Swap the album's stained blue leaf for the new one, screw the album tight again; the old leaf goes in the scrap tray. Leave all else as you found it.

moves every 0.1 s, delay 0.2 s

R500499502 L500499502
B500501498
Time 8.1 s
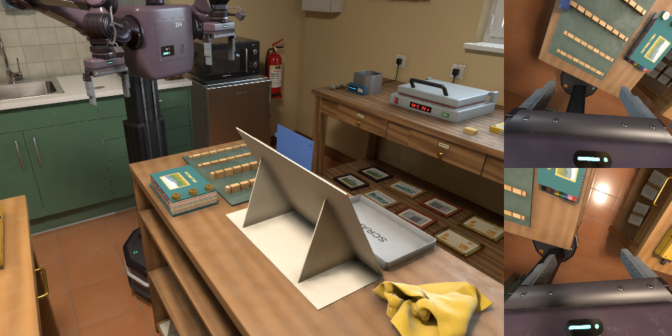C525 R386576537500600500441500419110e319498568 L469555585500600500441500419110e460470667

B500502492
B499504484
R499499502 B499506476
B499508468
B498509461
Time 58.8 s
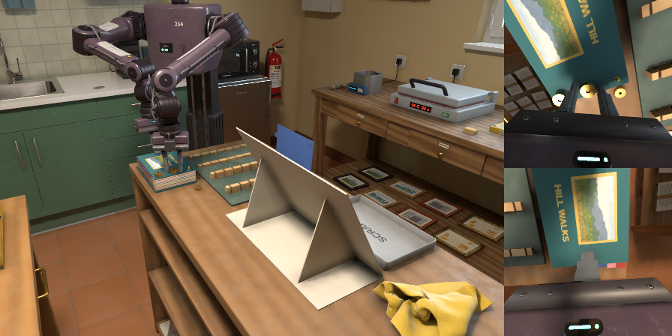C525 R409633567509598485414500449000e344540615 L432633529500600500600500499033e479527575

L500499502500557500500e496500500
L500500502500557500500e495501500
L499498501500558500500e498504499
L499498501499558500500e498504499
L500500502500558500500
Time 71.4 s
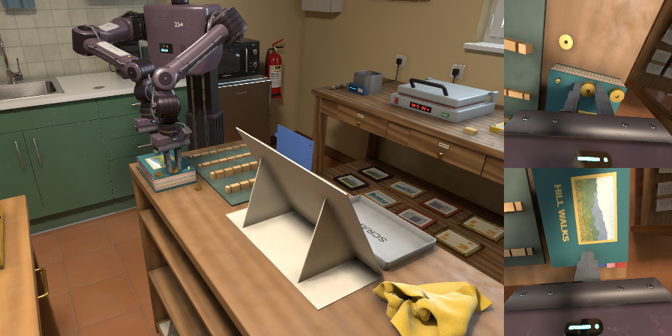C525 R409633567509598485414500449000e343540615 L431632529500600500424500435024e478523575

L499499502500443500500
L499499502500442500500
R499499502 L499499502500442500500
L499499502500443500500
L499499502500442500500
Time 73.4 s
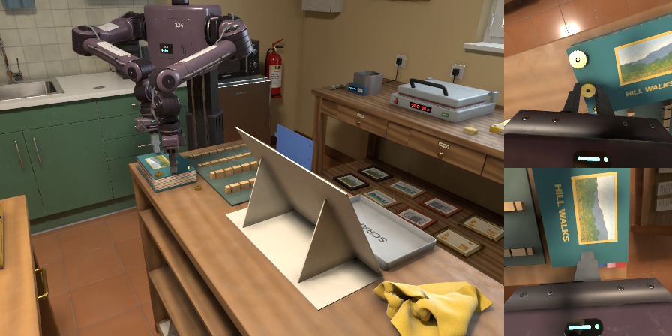C525 R409632567509598485414500449000e343540615 L432632529500600500462500593024e483537575

L499499502500442500500e495501499
L499499502500442500515e495503499
L499499502500442500509
L499499502500450500500e497509500
L499499502500492500500
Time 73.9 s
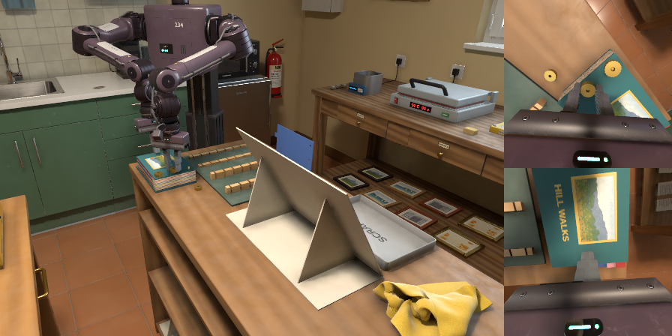C525 R409633567509598485414500449000e343540615 L432632529500600500400500507024e484538575

L499499502500536500500
L500499501500554500500e494489499
Re502501500 L500499501500557501500
L500498501500558500500
L499498501499558500500
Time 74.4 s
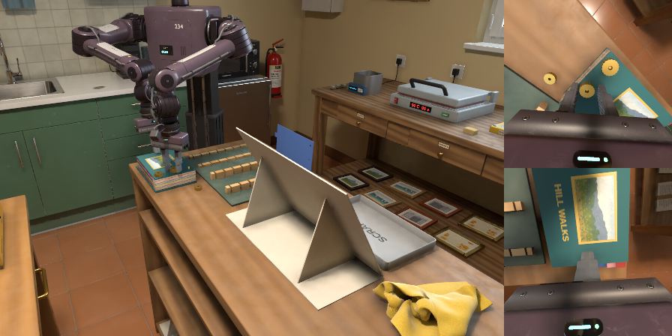C525 R409633567509598485414500449000e343541615 L431633529500600500411500546033e483536575

L501501503500558500500
L500499502500558500500
L499498501500558500500
L499498501500557500500e492494500
L500499502499557500500e496500500
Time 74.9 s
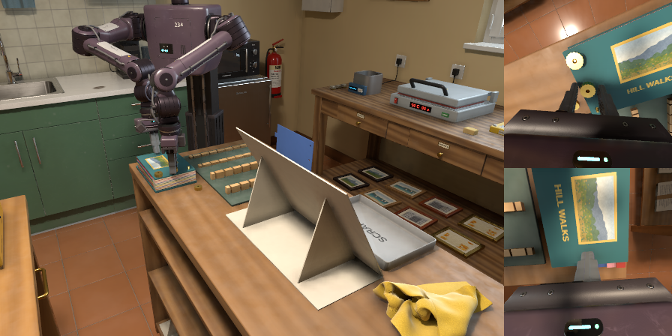C525 R409633567509598485414500449000e343540615 L431632529500600500503500600033e481529575

L500499502499557500500e498503499
L500499502500558500500
L500500501500558500500e495501500
L500500502500558500500e497506500
L500498502500558500500e498504499
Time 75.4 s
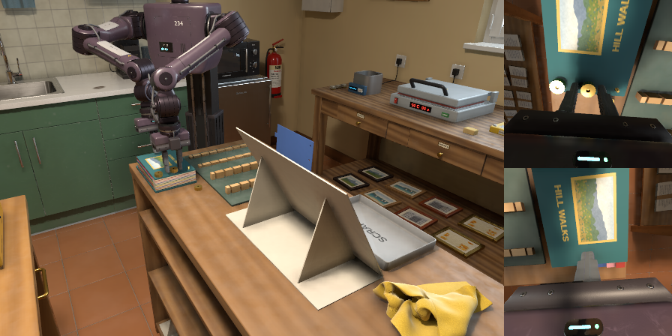C525 R409633567509598485414500449000e344539615 L432632529500600500591500542033e480526575

L499497501499557500500e496501499
L500500502499557500500e495501500
L500500502500558500500e495503500
L500498501500558500500e496502499
L499498501500558500500e495502499
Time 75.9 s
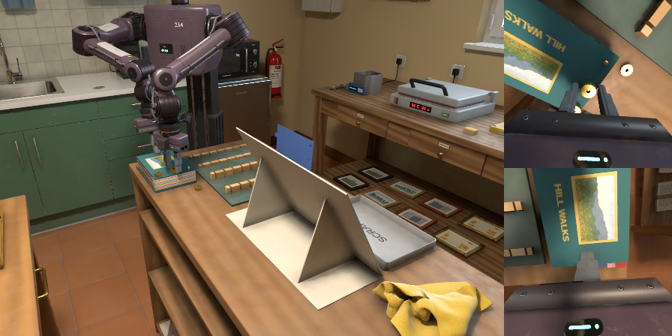C525 R409633567509598485414500449000e343541615 L431632529500600500570500429033e480527575

L500500502500558500500e495502500
L500499502500558500500e497503500
L499497501500558500487
L500499502500557499500
L499499502499549500500
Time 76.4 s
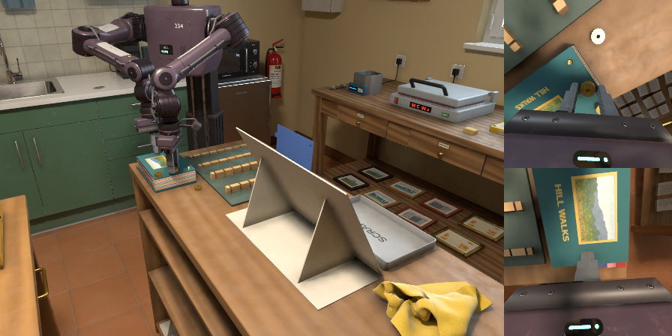C525 R409632567509598485414500449000e343541615 L431632529499600500477500403033e480527575

L499499502500508500500
L500499502500465500500
L500500501500446500500
L500500501500442500500
L500500502499441500500
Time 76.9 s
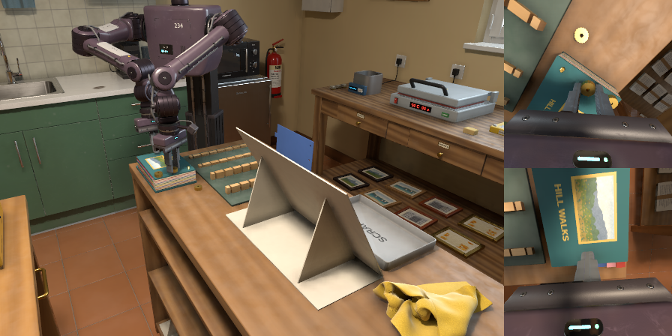C525 R409633567509598485414500449000e343541615 L431632529500600500473500404024e479527575

L501500502500442500500
L500500502500442500500
L500500503500442500500
L500500503500442500500
L500500503500442500500
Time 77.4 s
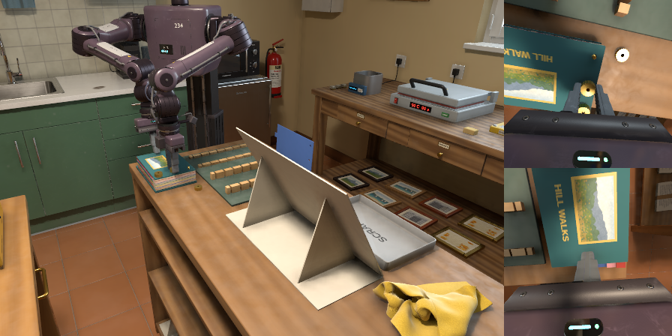C525 R409633567509598485414500449000e343541615 L431632528500600500575500434024e483534575

L500500503500443500500e496506499
L500500503500443500500e494498499
L499500503500442500500
L499500503500442500500e495501500
L499500503500442500500e494500499
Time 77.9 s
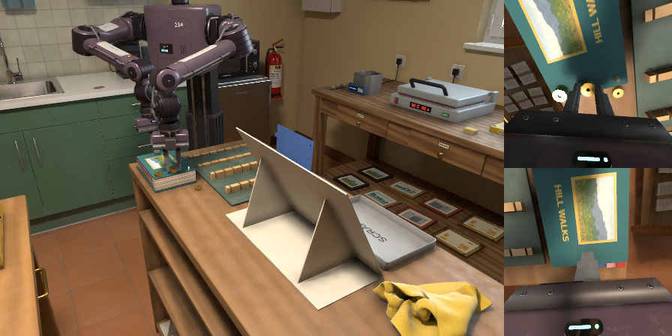C525 R409632567509598485414500449000e343540615 L432632528500600500596500528024e484537575

L498500503500443500500e494502499
L498500503500443500500e496503501
L498500502500443500500e495501501
L498500502500442501500e496501499
L498500502500442500500e495502500
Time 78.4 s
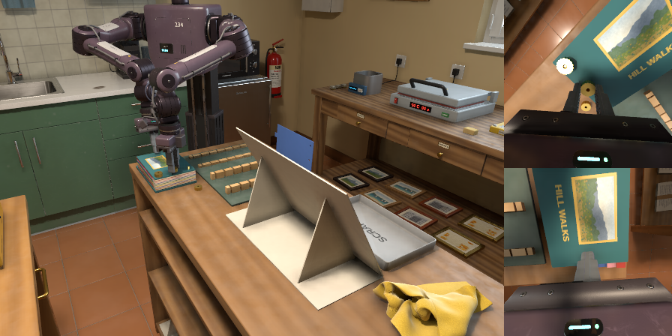C525 R409633567509598485414500449000e343540615 L432632529500600500517500599024e484537575

L498500502500443500500e496502501
L498500501500443500500e495501501
L499500501500442500500e496502501
L499499501499442500500e497503499
L499499501499442500500
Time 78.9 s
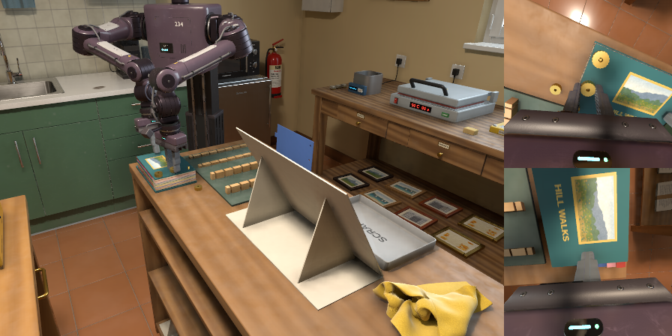C525 R409632567509598485414500449000e343540615 L432632529500600501419500559024e483537575

L499498501500446500500e498507501
L499497501500467501500
L499496501499489500500
L499496501
hold
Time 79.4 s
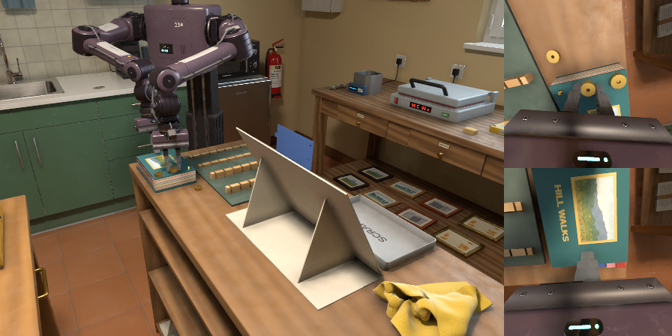C525 R409633567509598485414500449000e343540615 L431632529500600501402500478024e484539575

hold
L503493498500523500500
L507488493500545500500e494481499
L513491487500551500500e493479498
L517497482500551500500e489487499
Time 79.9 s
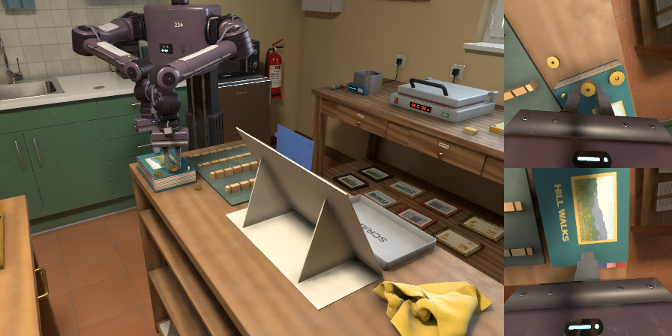C525 R409633567509598485414500449000e343540615 L433629527500600500401500511024e484535575

L518504482500551500500e489498499
L514508485499552500500
L509513491499552500500
L504516496499552499500
L501518500500552499500e486514499
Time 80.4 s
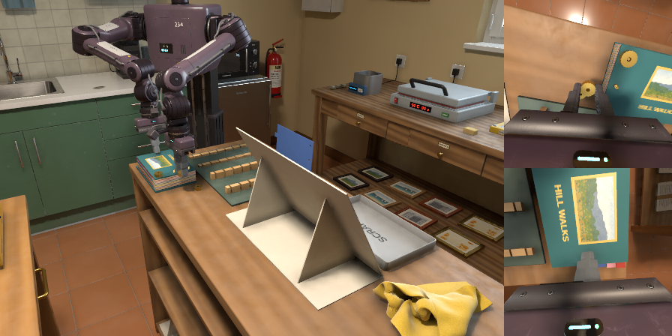C525 R409633567509598485414500449000e343540615 L441631518500600500447500585024e482531575

L500518502500552500500e490516498
L500518502500552500500e490516500
L501516501499552500500e492516500
L500514503499551500500e493514499
L500508502500548500500e492510501
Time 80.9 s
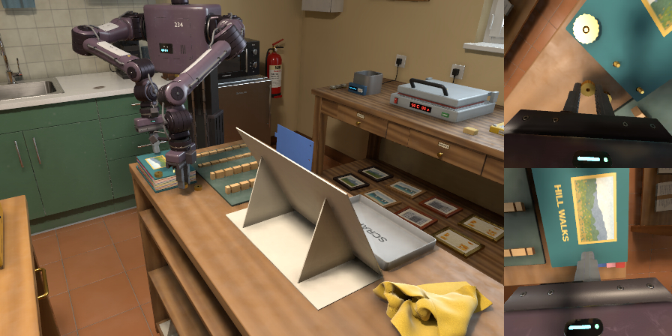C525 R409633567509598485414500449000e343540615 L441642517500600500543500590024e477536574

L500505502500530500500e492509500
L499504502500510500515e493509501
L499501502500502500511
hold
hold
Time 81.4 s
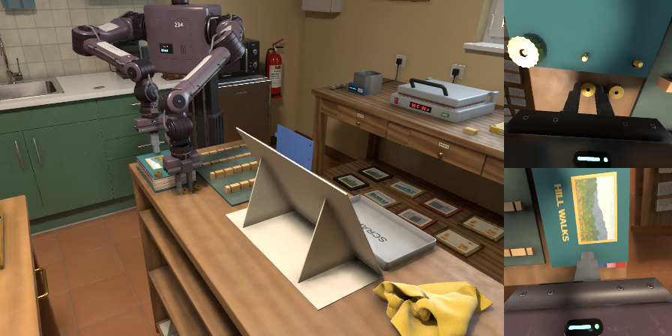C525 R409633567509598485414500449000e343540615 L441646517500600500585500553024e476541575

hold
hold
L500498502
L500491503
L500482502500503500500
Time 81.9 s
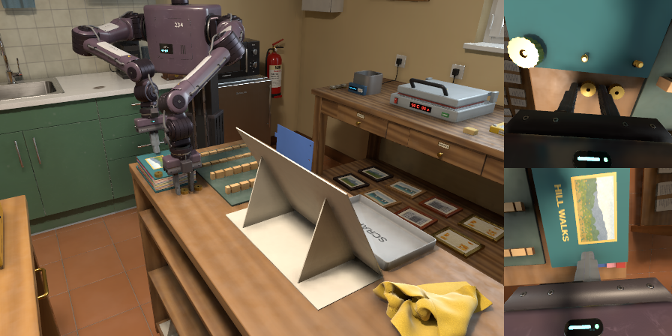C525 R409633567509598485414500449000e343540615 L441646517500600500585500553035e476541575

L500475502500522500500
L500472503500542500500e501483501
L498469503500550500500e500482500
L495470503500551500503e498484500
L487474504500552500500e491487500
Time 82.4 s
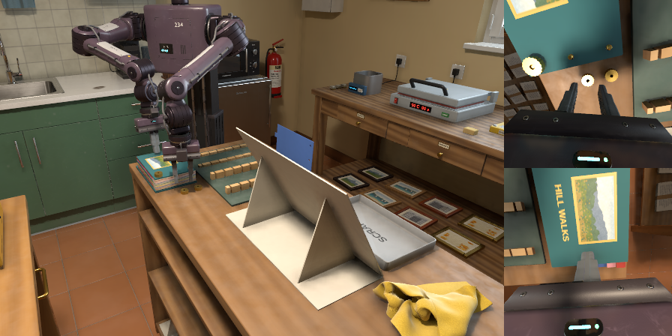C525 R409633567509598485414500449000e343540615 L441633517500600500600500502035e480531574

L479480507500552499500e484490500
L473488508500552499500e478495500
L470496508500552500496e474499500
L472499508500552500500e475504500
L475500507500552500500e478506500
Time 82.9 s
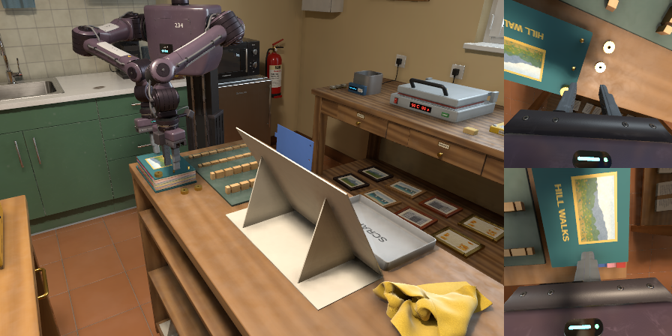C525 R409633567509598485414500449000e343540615 L429625520500600500556500417038e473526575

L481502506500551500505e482507500
L487502505500548500500e484506501
L494501504500529500500e489505501
L498500502500510500500
hold
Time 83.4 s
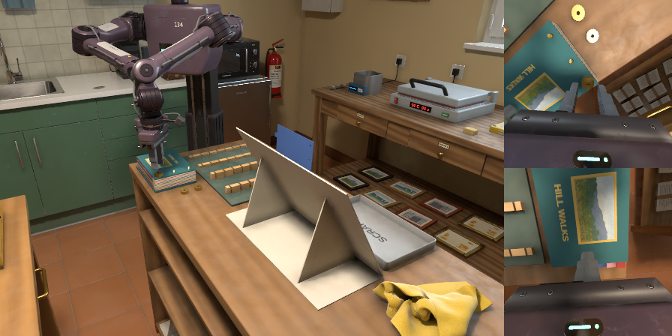C525 R409633567509598485414500449000e343540615 L420626522500600500476500403033e467527575

hold
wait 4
L501499503
hold
hold
hold
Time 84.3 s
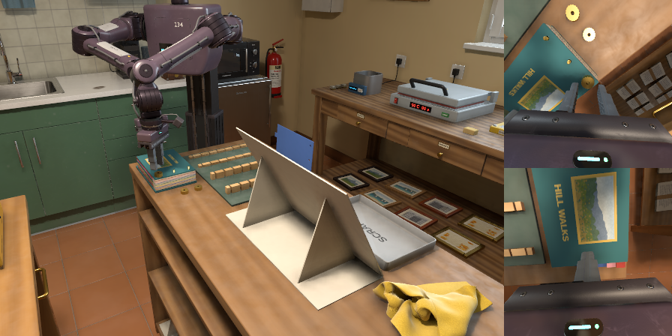C525 R409633567509598485414500449000e343540615 L420626522500600500473500404033e466527575

R499501501 L499504502500510500500
R499503501 L500509502500520500500
R500503501 L500511502500523500500
R500502501 L500511502500523500500
L500510502500523500500
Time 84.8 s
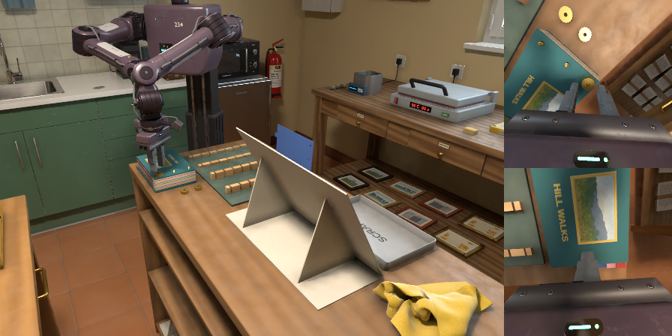C525 R409634567509598485414500449000e344541615 L420629522500600500455500411033e465528575

L500508502500521500481
L501504501500513500500
L501501501
hold
L500499502
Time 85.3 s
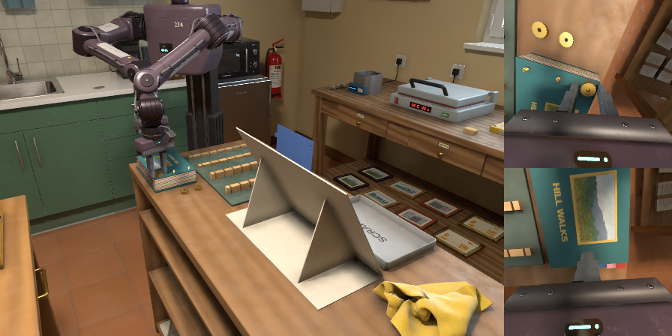C525 R409634567509598485414500449000e344541615 L420633522500600500427500431029e463528575

hold
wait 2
L500499502500476500500
L500499502499451500500
L501499501499442500500
L501499502500441500500
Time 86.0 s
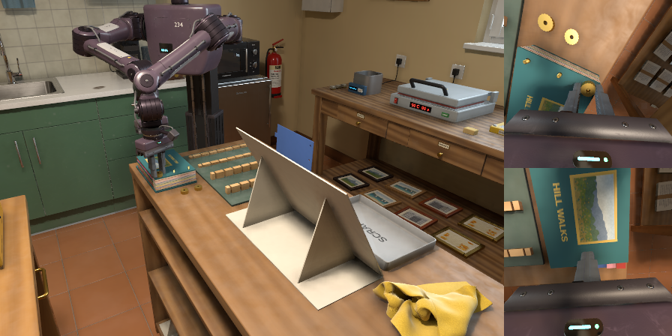C525 R409634567509598485414500449000e344541615 L420633522500600500447500415024e464529575

L501499502500442500500
R500501502500500500500 L501499502500442500500
L501499503500442500500
L501499503500443500507
L500499503500443500500e496508502
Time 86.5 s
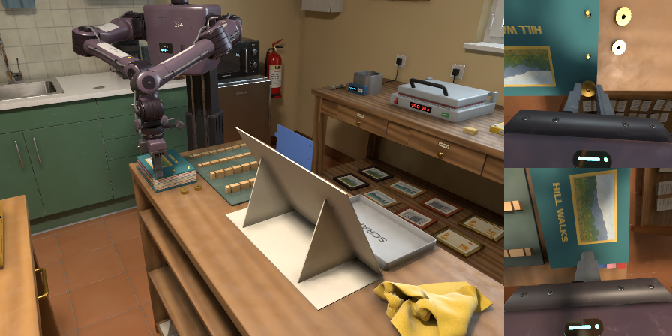C525 R409634567509598485414500449000e344541615 L420633522500600500562500422023e467538575

L500499504500442500500
R500500501 L500499504500442500500e496504501
R500498501 L500499504500442500500e494498501
R500497501 L499499504500443500500e493499501
R500497502 L499499504500443500500e494503501
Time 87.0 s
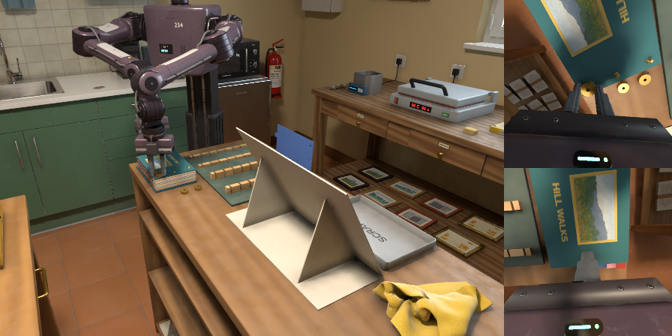C525 R409633567509599485414500449000e344541615 L421633522500600500598500522024e468539575

R500497502 L499499504500442500500e494503501
L499499504500443500500e494502501
L498499503500443500500e492503501
L498499503500442500500e492503501
L498499503500442500500e493500502
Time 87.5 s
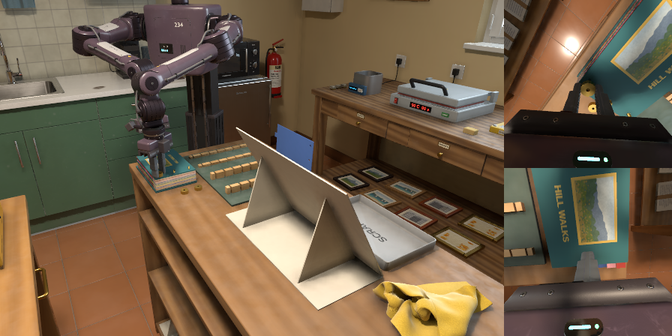C525 R409633567509598485414500449000e344540615 L421633522500600500535500594024e468540575

L498499502500443500500e492500502
L498499502500443500500e493502502
L498499502499443500500e495503501
L498499501499442500500e494502501
L498499501500442501515e495502501
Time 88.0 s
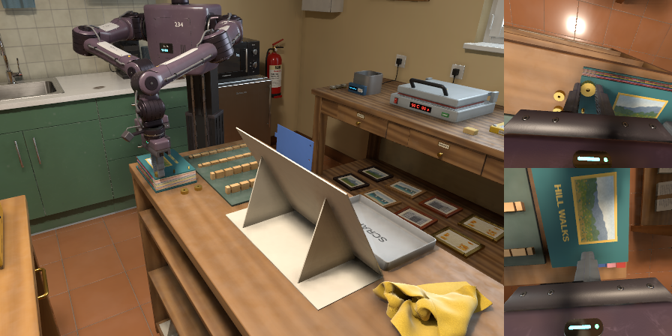C525 R409633567509598485414500449000e344540615 L421633522500600500431500573024e467540575

L499499501499442501509
L499499501499450500500e496505501
L500499501500492500500
L499498501500536500500
L500499503500554500500
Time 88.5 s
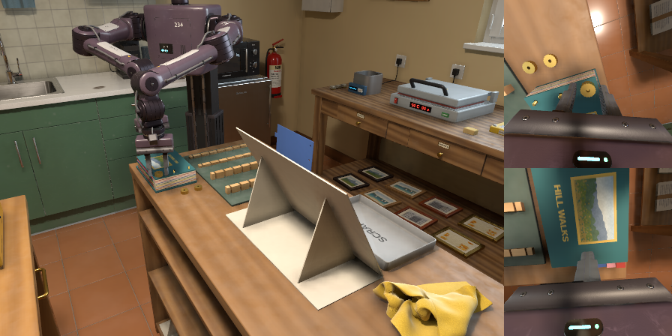C525 R409633567509598485414500449000e344540615 L420633522500600500400500491038e467540575

L500499503500558500500
L500498502500558500500e491489501
L500499502500558500500
L500499502500557500500
L500499502500557500500
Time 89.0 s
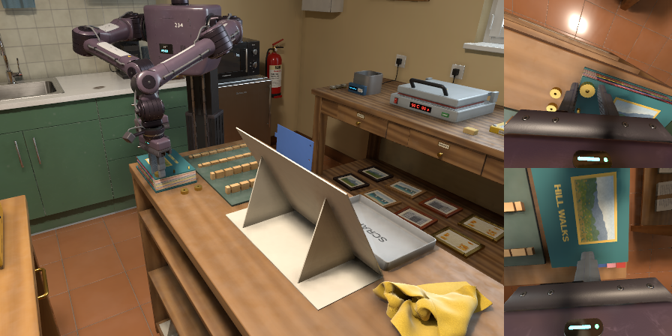C525 R409633567509598485414500449000e343541615 L420633522500600500446500584033e466534575

L500498502499558500500
L500499502500558500500e494499500
L500499502500557500500e495505500
L500499502500557500500e496505499
L501499501500558500500e495505499
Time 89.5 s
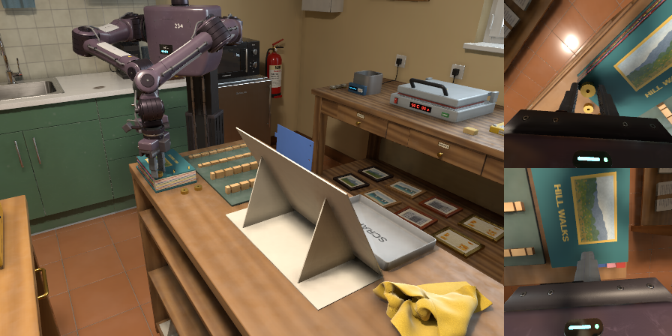C525 R409633567509598485414500449000e343541615 L420633522500600500552500586033e465531575

L500500502500558500500e495505499
L499499502499558500500e496502500
L500499502499557500500e496502501
L500498502500557500500e495503500
L500499502500558500500e494502501
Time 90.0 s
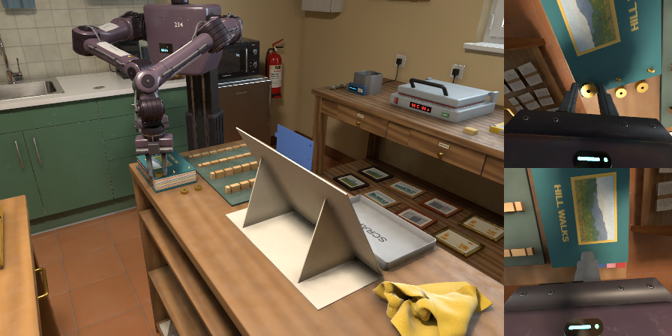C525 R409633567509598485414500449000e344540615 L420633522500600500600500492033e465531575

L500499502500558500500e494502501
L500499502500558500500e494503501
L500499502500558500500e494504501
L500499502500558500500e494503500
L500499502499558500500e496503500
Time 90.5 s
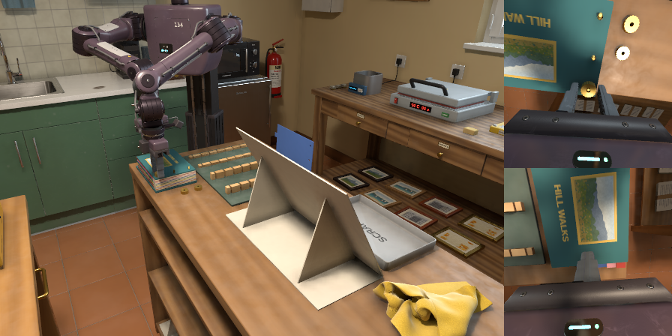C525 R409633567509598485414500449000e344540615 L420633522500600500546500411033e465531575

L500499502499558500487
L501499502500557500500
L500499502500550499500
L499498502500508500500
L499499502500464500500e501516498
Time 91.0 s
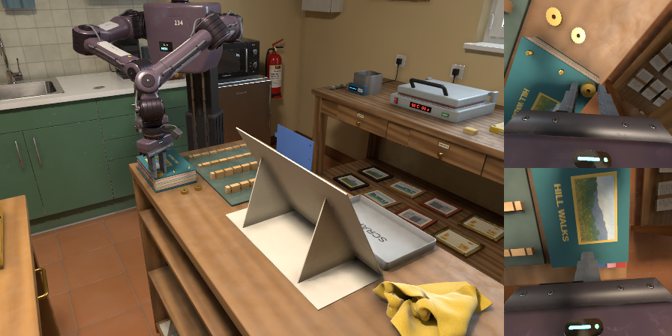C525 R409633567509599485414500448000e344540615 L421633522500600500442500418033e464528575

L501499502500446500500
L501499502500442500500
L501499502500442500500
L501499502500442500500
L501499503500442500500
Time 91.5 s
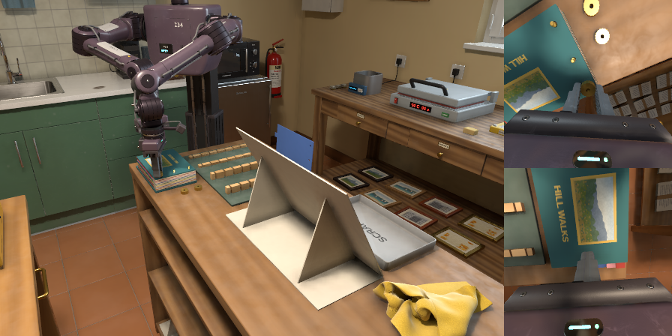C525 R409633566509598485414500449000e344540615 L420633522500600500522500402024e466534575

L500499503500442500500
L500499503500442500500
L500499503500443500500e495506502
R499499502 L500499504500443500500e495499502
L500499504500442500500e495502501
